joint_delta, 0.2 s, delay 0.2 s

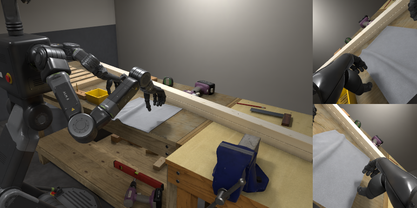R joints -17 46 42 116 66 -79 -13, 343 -484 999, 11 3 -99, 98 15 11, 41, tips 15 19 124, 21 75 126, 4 75 125, -13 75 122, -28 77 109. L joints 80 -18 -94 92 39 -95 97, 339 -228 1001, 7 -2 -100, -98 19 -7, 40, tips 15 -19 124, 21 -75 125, 4 -75 125, -12 -75 122, -28 -77 109. Torso joints 369. Camera -490 -1189 1483, 71 58 -40, 63 -78 -1

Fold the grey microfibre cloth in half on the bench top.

R623541295379414556558503t500499500i500501500m500501500r500501500l500501500 L411509518373443603373503t500502500i500499500m500499500r500499500l500499500
